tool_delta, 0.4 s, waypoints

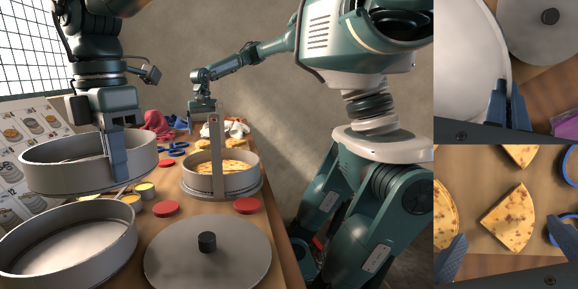R -62 222 985, 0 100 0, -98 0 -21, 100. L -151 130 339, 0 100 0, 67 0 -75, 3. Base. Camera 306, -2 28 96, 100 6 0

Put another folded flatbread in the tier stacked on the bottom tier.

R503503541500500500500 L589492422501500500497
